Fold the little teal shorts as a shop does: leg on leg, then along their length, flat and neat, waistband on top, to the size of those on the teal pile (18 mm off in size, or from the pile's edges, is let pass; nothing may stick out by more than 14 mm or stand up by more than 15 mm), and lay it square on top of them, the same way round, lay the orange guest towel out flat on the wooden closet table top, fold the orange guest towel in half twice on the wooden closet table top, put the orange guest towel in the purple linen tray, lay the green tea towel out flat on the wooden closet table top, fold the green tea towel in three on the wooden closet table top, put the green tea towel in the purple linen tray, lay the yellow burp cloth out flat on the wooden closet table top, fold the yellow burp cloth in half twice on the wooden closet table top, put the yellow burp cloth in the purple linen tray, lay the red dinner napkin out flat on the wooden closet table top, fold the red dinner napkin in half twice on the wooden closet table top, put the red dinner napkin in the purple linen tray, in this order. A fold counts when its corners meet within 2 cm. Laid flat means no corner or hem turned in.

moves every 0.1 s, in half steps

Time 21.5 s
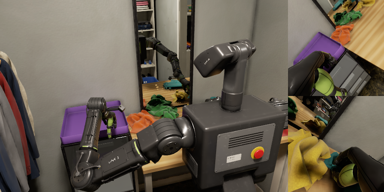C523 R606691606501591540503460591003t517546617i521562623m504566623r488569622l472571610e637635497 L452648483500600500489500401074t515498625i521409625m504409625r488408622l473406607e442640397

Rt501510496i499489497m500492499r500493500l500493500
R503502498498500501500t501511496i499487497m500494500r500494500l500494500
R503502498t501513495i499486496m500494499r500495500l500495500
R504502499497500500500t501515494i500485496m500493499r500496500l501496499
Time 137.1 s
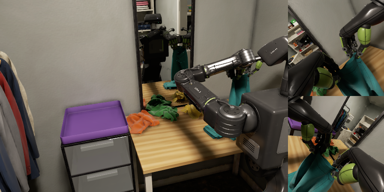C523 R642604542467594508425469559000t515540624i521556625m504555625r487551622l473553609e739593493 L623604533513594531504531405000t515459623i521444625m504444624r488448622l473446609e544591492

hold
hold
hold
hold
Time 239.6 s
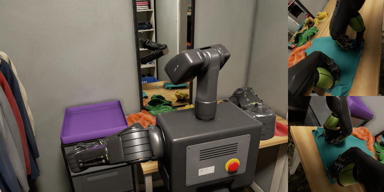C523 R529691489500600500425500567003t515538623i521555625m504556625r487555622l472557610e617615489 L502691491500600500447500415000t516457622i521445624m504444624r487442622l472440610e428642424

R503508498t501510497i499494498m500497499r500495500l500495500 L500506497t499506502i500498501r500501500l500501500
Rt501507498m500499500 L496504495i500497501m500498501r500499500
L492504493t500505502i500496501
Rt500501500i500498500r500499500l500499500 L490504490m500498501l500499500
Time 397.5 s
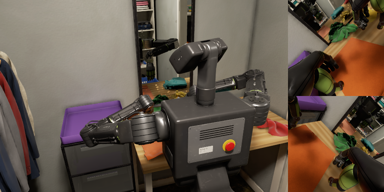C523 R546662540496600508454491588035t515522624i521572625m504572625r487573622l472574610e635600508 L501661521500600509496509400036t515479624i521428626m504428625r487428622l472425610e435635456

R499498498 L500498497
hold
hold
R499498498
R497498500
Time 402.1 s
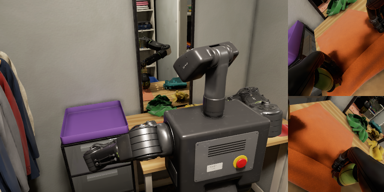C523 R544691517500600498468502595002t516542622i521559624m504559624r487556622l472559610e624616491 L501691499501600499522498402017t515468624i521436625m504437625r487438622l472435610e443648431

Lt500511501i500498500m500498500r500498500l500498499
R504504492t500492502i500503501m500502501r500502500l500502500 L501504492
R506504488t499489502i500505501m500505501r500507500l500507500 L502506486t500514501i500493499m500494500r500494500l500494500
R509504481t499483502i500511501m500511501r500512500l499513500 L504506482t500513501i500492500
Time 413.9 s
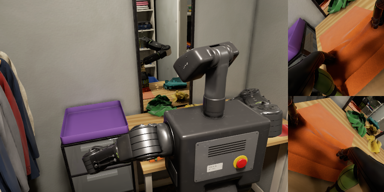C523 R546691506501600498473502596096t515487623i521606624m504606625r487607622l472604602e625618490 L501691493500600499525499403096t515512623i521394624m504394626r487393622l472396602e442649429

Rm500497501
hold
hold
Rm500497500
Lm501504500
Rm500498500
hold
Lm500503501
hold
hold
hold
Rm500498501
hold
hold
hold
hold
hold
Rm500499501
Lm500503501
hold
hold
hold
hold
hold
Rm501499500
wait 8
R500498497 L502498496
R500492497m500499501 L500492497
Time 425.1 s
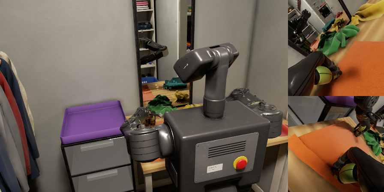C523 R530690497500600500447500584000t514544623i521551626m504549624r487550622l473553609e614618493 L505692569507597524471525408000t514451623i522450626m505454625r488453622l472451609e479636463

R502512493l500496500
R504508492m500496499
R508506487500500500500
R507506482
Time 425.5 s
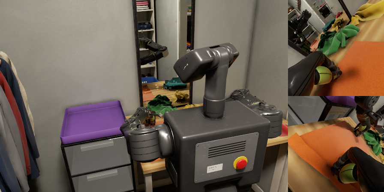C523 R530691496499600501446499584000t514544623i520551626m504547624r487547622l473549609e615619493 L505692569508597524471525408000t514451623i522450626m505454625r488453622l472451609e479636463

R507508480
R506508478
R508508474e497502500
R508508470
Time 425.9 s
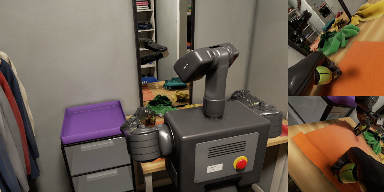C523 R531691493499600501447499585000t514545623i520552626m504547624r487547622l473549609e615619493 L505692569507597524471525408000t514451623i522450626m505454625r488453622l472451609e479636463

R508510470
R508510467
R508508464
R509510461i500486495
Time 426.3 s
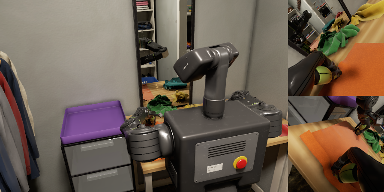C523 R532691488499600501447498585000t514546622i520553626m504547624r487547622l473549609e615621492 L505692569508597524471525408000t514451623i522450626m505454625r488453622l472451609e479636463

R508510464
R508510464
R508510467
R506508468
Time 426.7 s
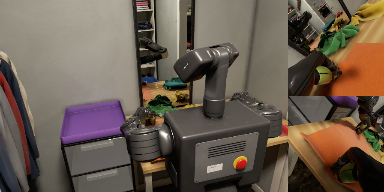C523 R533691482499600501447498585000t514546622i521551626m504547624r487547622l473549609e615623492 L505692569508597524471525408000t514451623i522450626m505454625r488453622l472451609e479636463

R504508472e492504499
R504508475e493502500
R505508479
R504508482
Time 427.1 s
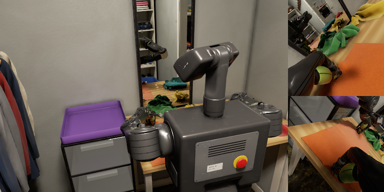C523 R534691479499600501447498585000t514546622i522552626m504547624r487547622l473549609e613623492 L505692569508597524471525408000t514451623i522450626m505454625r488453622l472451609e479635463

hold
R503504490
R503496490
R502488493
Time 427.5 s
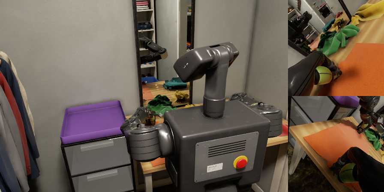C523 R534691477500600500446500584000t514546622i522550626m504547624r487547622l473549609e613623492 L505692569508597524471525408000t514451623i522450626m505454625r488453622l472451609e479635463

R502474499
R503466500
R500462500
R499462498
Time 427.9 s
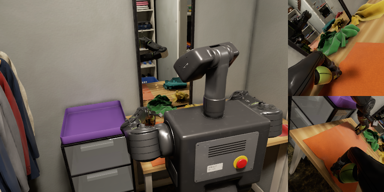C523 R535685477500600500446500584000t514546622i522550626m504547624r487547622l473549609e614620493 L505692569508597524471525408000t514451623i522450626m505454625r488453622l472451609e479635463

R499468498e499474506
R500476497
R500488497t502507497i499493497m500500499r500504500l500504500
hold
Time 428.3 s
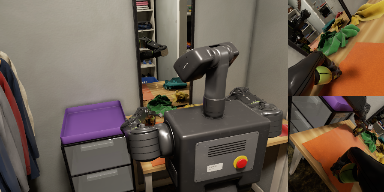C523 R535680477500600500446500584000t514546622i522550626m504547624r487547622l473550609e614616493 L505692569508597524471525408000t514451623i522450626m505454625r488453622l472451609e479635463

R500498500t503509496i499492496
Rt503512495i498490496m501498499
R500496503 L498506494
R502486513t503511496 L496500495
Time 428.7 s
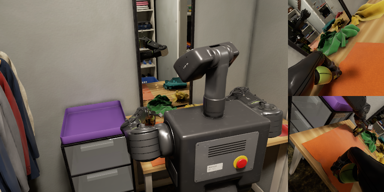C523 R535680477500600500446500584000t514547622i521552626m504548624r487551622l473553609e614616493 L505692569508597524471525408000t514451623i522450626m505454625r488453622l472451609e479635463

R503474528 L496490495
R505460548 L498474494
R508452561t502507497i500491496m500499499 L500460493
R508462571t503509496i499490496m500498499e535460494 L498458494500498500500
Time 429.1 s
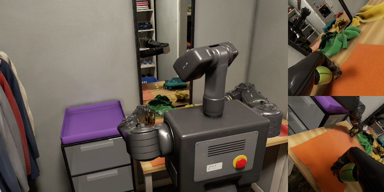C523 R536672487500600500446500584000t514547622i521552626m504548624r487551622l473553609e620610493 L505688569507597523471524407000t514451623i522450626m505454625r488453622l472451609e475634463

R506480572500502500500i499490496 L497462492497496500500t505470483i496521490
R505492575501504502500t502505498i499494497m500501500r500502500l500502500 L494468492496492501500t504479489i497514493m500504496r500497500l500497500
R507496577503506500500t502496501i500500499m500506501r500505500l500505500 L491472491494488502500t502496497i498506497m500497499r500495500l500495500e488478504
R507498577503508500500t501487502i500507499m500511501r501507500l499508500 L489474491493488500500t501513501i499492500m499490501r500489500l500490500
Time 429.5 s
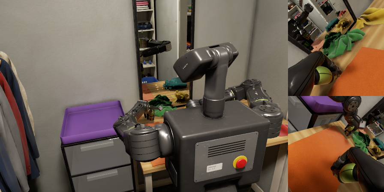C523 R537670504500600500449500586000t514547622i521553626m504550624r487553622l473555609e625606492 L503681568505598521477522405000t514451623i522448626m505453624r488451622l472449609e471631463

R504498576503508500500t501488502m500508501r500506500l500506500 L485474489493488500500t501511501i500497499m499492501r500493500l500494500
R502498580503508500500t501487502i500508500m500509501r500508500l500507500e498498501 L481476487493486500500t501517502i500490500m500490501r500489500l500493500
R501496583503508500500i500506501m500506500l500505500e492496503 L482476486493486500500t500508501i499496500m500493501r500496500l500495500
R501496583503506500500t500494500i500506500m500506500r500506500l500506500e488498504 L479476485494488502500t500509500i499492500m500490500r500492500l499491500
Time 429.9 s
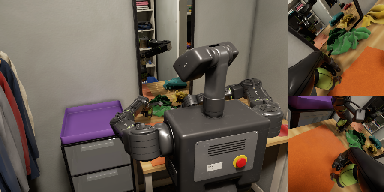C523 R538670522500600502454498589014t515532624i521561625m504561625r487562622l472564609e625605492 L500676566504599516486517402010t515466624i521439626m504442625r488439622l472440609e468628462

R501498583501506502500t500495500i500505500m500505500r500505500l500505500e484502505 L477480482494488502500t500505500i500497500m500494500r500496500l500494500
R502496588502508503500t500495500i500504500m500504500r500505500l500505500e478502507 L475478483494488499500t500507500i500494500m500493500r500493500l500493500
R503500589504508502500t500495500i500505500m500505500r500505500l500505500e475506506 L471484481493488500500t500505500i500496500l501495500
R501498589503506500500t500496500r500504500e466508508 L470486480493486500500t500505500i500495500m500495500r500495500l500494500
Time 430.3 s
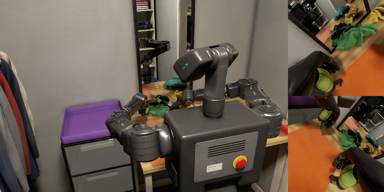C523 R538670541499600502458497591025t515527624i521567625m504567625r487568622l472570609e621606493 L494673562502599512495512401024t515473624i521434626m504434625r488433622l472431609e463626461

R499494590503506500500t500495500i500505500m500505500r500505500l500504500e459506508 L467484479494486502500t500505500i500495500m500495500r500496500
R496498590504508502500l500503500e453512507 L465490479493488500500t500505500i500495500m500495500r500496500l500496500
R495498588504508502500t500496500i500504500m500504500r500503500l500504500e441516508 L463492480493488500500t500505500i500496500m500496500r500496500l500496500
R496498572503506500500i500502500m500502500r500502500l500502500e448514503 L470492482496490501500t500503500
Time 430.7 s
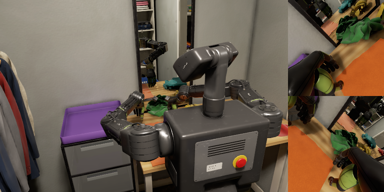C523 R537670561498600504463496593035t515522624i521572625m504572625r487573622l472575609e611607494 L487671558500600507505507400035t515478624i521428626m504428625r488428622l473426609e458625459

R498496551503504500500 L479494485496494501500
R501498524 L490500490
L498494497500498500500
hold
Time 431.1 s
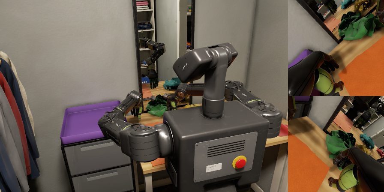C523 R537670568498600504465495593038t515520624i521573625m504573625r487574622l472576609e606609495 L484670557500600505508505400038t515480624i521427626m504427625r488426622l472424609e456625458

hold
hold
B507503500
B517506501
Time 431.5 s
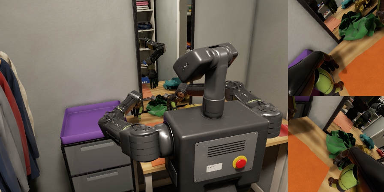C523 R537669568498600505465495593038t515520624i521573625m504573625r487574622l472576609e605609496 L483670557500600505508505401038t515480624i521427626m504427625r488426622l472424609e456625459

B523508501
B520507501
B511504500
hold
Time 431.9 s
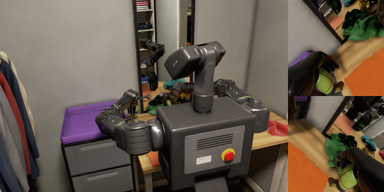C523 R531671577499600504464496593038t515520624i521573625m504573625r487574622l472576609e600609503 L478672566500600504509504400038t515480624i521427626m504427625r488426622l472424609e451625466

hold
hold
hold
hold
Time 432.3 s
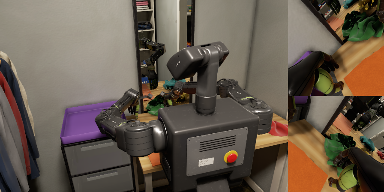C523 R533669575498600505464495593038t515520624i521573625m504573625r487574622l472576609e601609502 L479670563500600506509506401038t515480624i521427626m504427625r488426622l472424609e451625465

hold
hold
hold
hold
